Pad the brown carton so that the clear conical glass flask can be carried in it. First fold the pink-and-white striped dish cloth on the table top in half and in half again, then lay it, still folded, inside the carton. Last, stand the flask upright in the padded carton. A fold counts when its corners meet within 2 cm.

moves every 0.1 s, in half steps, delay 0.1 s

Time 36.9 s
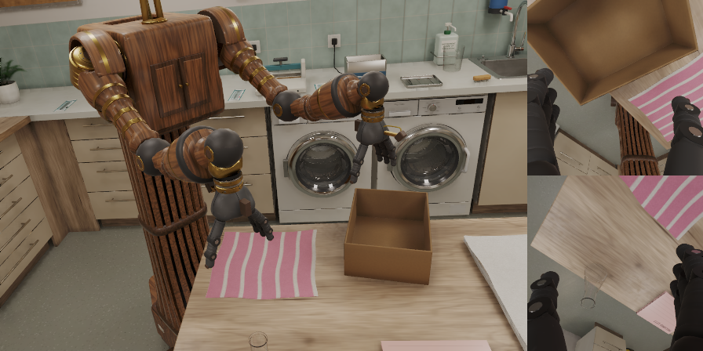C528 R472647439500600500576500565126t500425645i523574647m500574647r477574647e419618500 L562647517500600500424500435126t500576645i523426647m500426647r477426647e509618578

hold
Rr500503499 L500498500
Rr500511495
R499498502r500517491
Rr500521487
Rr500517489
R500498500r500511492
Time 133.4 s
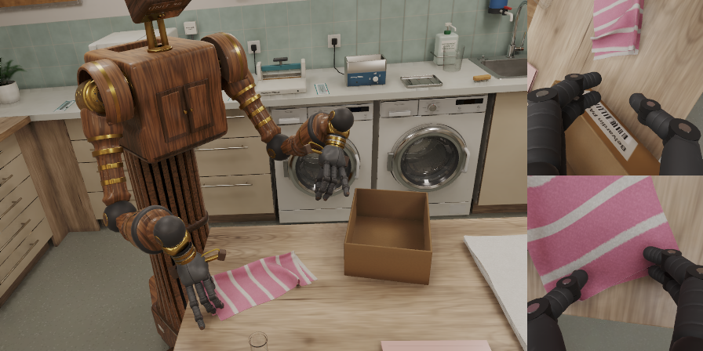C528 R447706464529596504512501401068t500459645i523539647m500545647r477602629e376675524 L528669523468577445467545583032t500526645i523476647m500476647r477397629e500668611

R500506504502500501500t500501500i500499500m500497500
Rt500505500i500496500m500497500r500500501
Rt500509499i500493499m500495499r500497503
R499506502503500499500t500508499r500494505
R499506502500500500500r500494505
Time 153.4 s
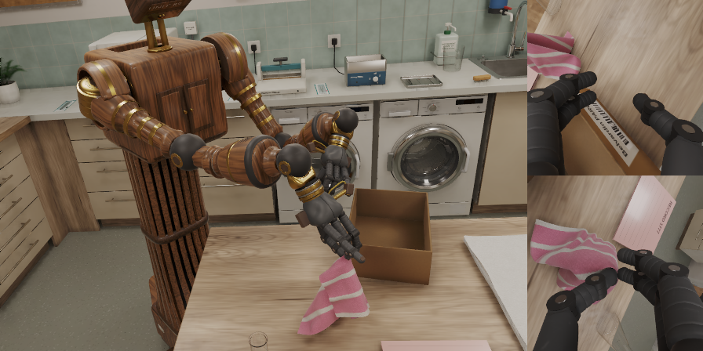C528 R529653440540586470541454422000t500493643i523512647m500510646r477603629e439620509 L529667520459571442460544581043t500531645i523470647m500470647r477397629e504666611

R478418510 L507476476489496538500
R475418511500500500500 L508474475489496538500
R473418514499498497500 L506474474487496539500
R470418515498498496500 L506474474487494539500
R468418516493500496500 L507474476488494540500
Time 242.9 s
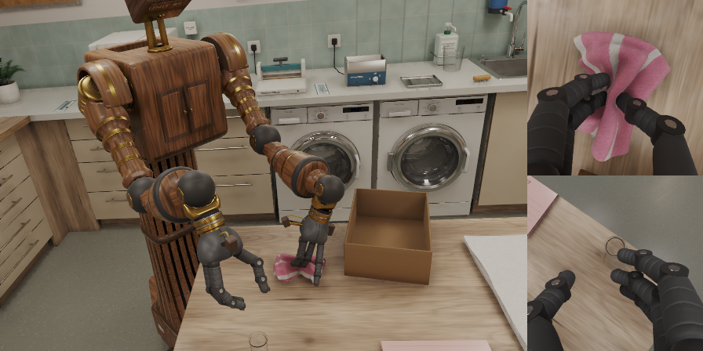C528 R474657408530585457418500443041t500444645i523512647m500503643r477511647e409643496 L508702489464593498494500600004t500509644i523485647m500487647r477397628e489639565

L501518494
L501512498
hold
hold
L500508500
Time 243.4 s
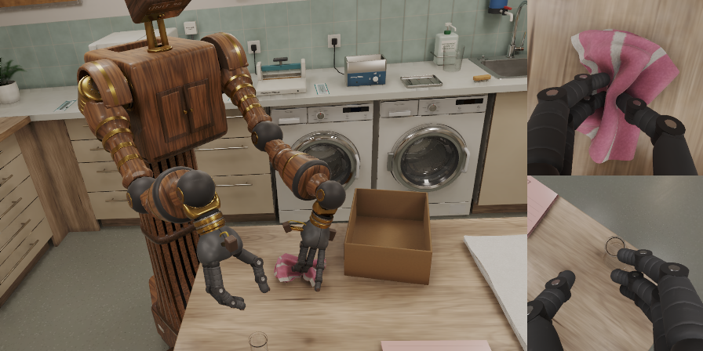C528 R474656408530585457418500443041t500444645i523512647m500503643r477511647e409643496 L509704488464593498494500600004t500509644i523485647m500487647r477397628e491637565

L500514500
L500512500499500502500
L499510502
hold
hold
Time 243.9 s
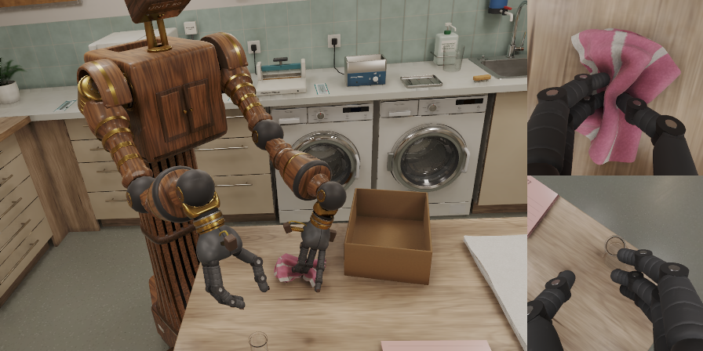C528 R474656409530585457418500443041t500444645i523512647m500503643r477511647e409643496 L509705488463593497494501600004t500509644i523485647m500488647r477397628e492636564

Lt500518501i500489500m500491500
Lt500521502i500487501m500488501
Lt500522502i500487501m500487501
Lt500525502i500486501m500486502
Lt500525501i500486500m500486501
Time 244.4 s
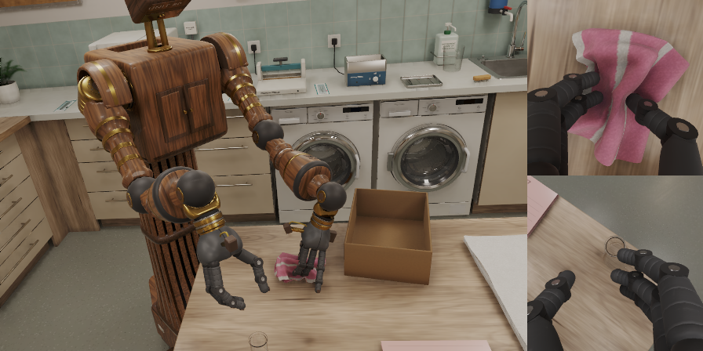C528 R474657408530585457418500443041t500444645i523512647m500503643r477511647e409643496 L509705488463593497494501600033t500526645i523471648m500475647r477397628e492636564

Lt500522500i500487499m500487500
Li500487499m500487499
Lm500488499
L499506502498500499500m500490499
L499506502
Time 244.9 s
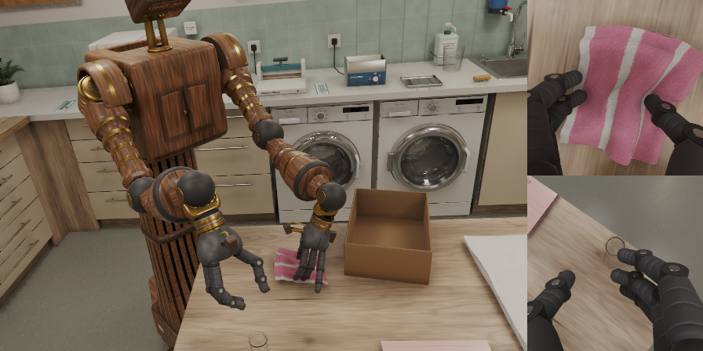C528 R474656408530585457418500443041t500444645i523512647m500503643r477511647e409643496 L509706488463593498494500600067t500544644i523455647m500458647r477397628e492635564

hold
hold
hold
L499490502
L499472502
L498460499499500502500
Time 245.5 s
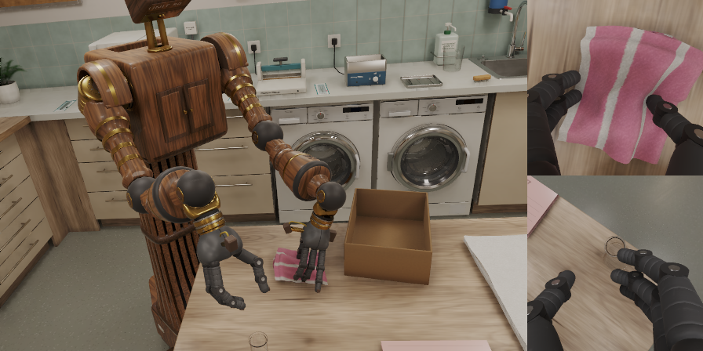C528 R474657408530585457418500443041t500444645i523512647m500503643r477511647e409643496 L509704488463593497493500600075t500546645i523454647m500454647r477397628e490638565

L498456499
L499462502
L499472502502500501500
L500484500
hold
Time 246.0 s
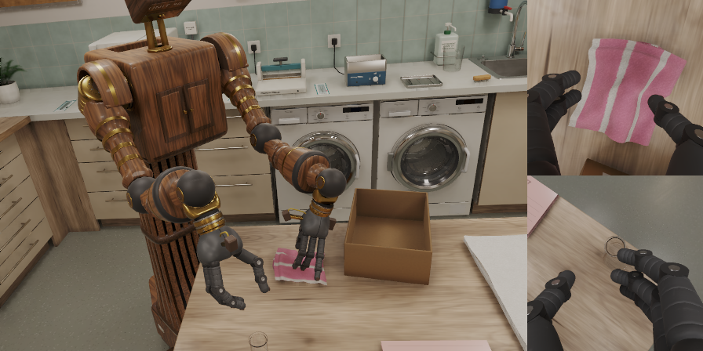C528 R474656408530585457418500443041t500444645i523512647m500503643r477511647e409643496 L509694488463593497493500600075t500547645i523454647m500454647r477397628e490638565

hold
L503502515499508502500t500495500i500504500m500504500r500501501
L505504531496514502500t500487500i500512500m500512500
L506508541496518502500
L508508546497522501500t500488500i500512500m500512500
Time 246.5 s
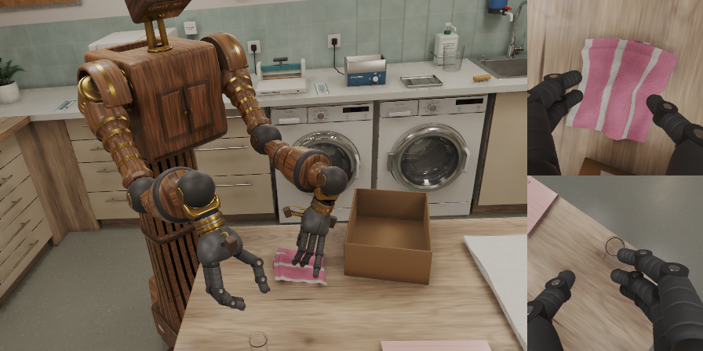C528 R474657408530585457418500443041t500444645i523512647m500503643r477511647e409643496 L510695492461592499501502600063t500541645i523460647m500460647r477397629e489643568

L508508549497524501500t500489500i500512500m500512500
L508510546496524502500t500495500i500504500m500504500
L506518534499518502500t500492499i500507499m500507499r500501501
L502522520500510500500t500497500i500504500m500504500r500500499
L499514509500504500500t500496500i500505500m500505500
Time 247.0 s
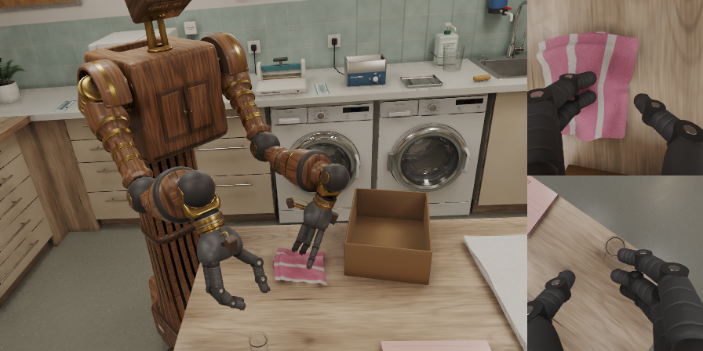C528 R474656408530585457418500443041t500444645i523512647m500503643r477511647e409643496 L512698503461592503519505598041t500530645i523471647m500471647r477398629e488650573

L501506503t500494499i500505499m500505499r500501500
Lt500481494i500514496m500514496r500501501
Lt500497499i500503499m500503499r500497497
Lt500503501i500497501m500497501r500497498
L498508499t500508503r500496496
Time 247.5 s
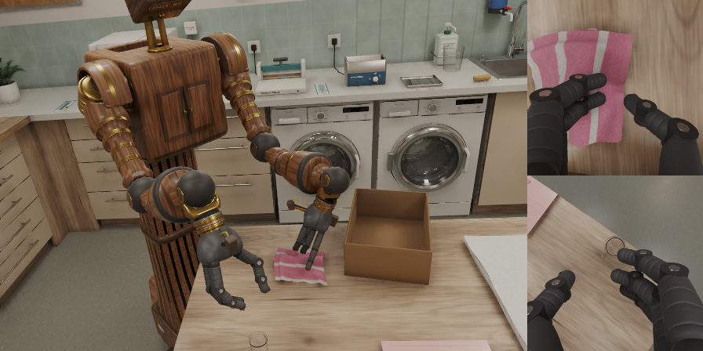C528 R474657408530585457418500443041t500444645i523512647m500503643r477511647e409643496 L512700504461592504521505598019t500518642i523482645m500482645r477402633e488650574

L498516499
L498518499r500497497
L500518500
L500518500
L500516500
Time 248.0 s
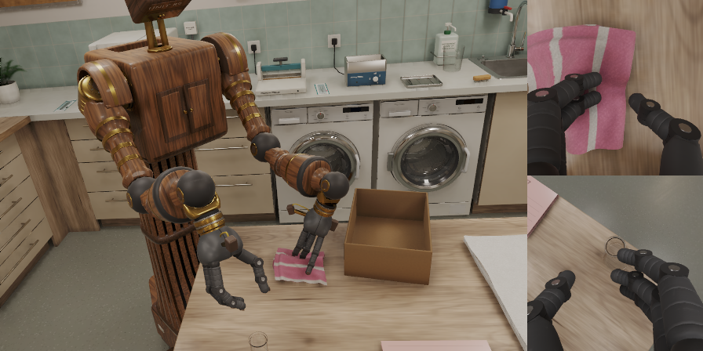C528 R474657408530585457418500443041t500444645i523512647m500503643r477511647e409643496 L512704504461592504521505598031t500525645i523477646m500477646r477398629e488650574

L500510500
L500510500
hold
Lm500499501
hold
hold
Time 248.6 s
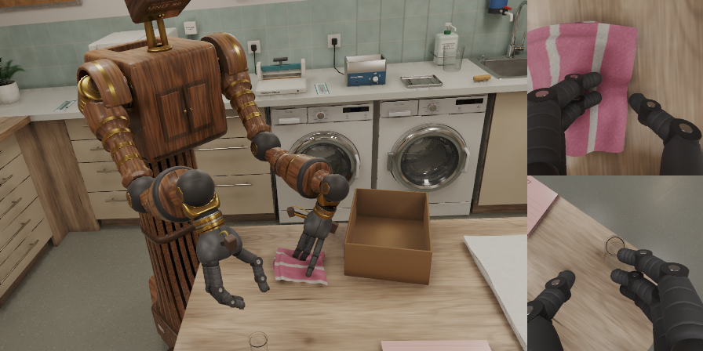C528 R474656409530585457418500443041t500444645i523512647m500503643r477511647e409643496 L512705504461592504521505598031t500525645i523476646m500477646r477398629e489650573

L500508500
L500508500503500499500
Lm500498502
L500508500503500499500
Lt500499501
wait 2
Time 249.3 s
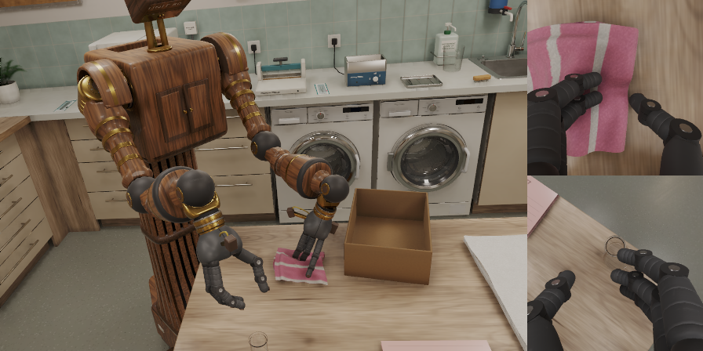C528 R474656408530585457418500443041t500444645i523512647m500503643r477511647e409643496 L512705503461592505521503598030t500525645i523476646m500478646r477398629e489649573

Lt500499499i500510500m500511499r500499499
Lt500481497
Lt500481498i500509500m500511499
Lm500511499
Lm500510499
L500506504
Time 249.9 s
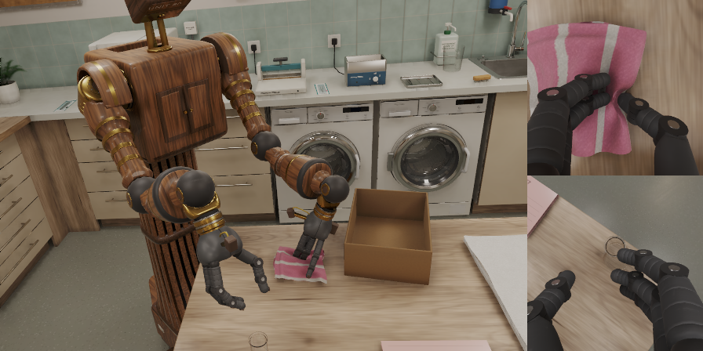C528 R474657408530585457418500443041t500444645i523512647m500503643r477511647e409643496 L512706503461592505521503598005t500511644i523486647m500488645r477397628e489649573

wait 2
Lt500493498
Lt500490497
Lt500488497
Lt500488496
hold
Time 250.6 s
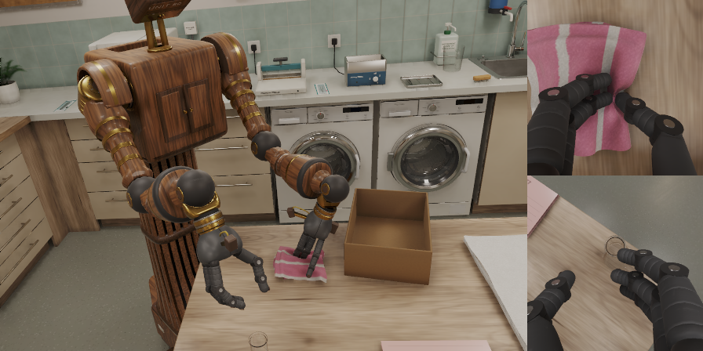C528 R474656409530585457418500443041t500444645i523512647m500503643r477511647e409643496 L512705504461592506521503598001t500507645i523487647m500489647r477397628e489649573

L497506501
L497502501
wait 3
Lt500497497m500510496
Lt500498498
Lt500498498
hold
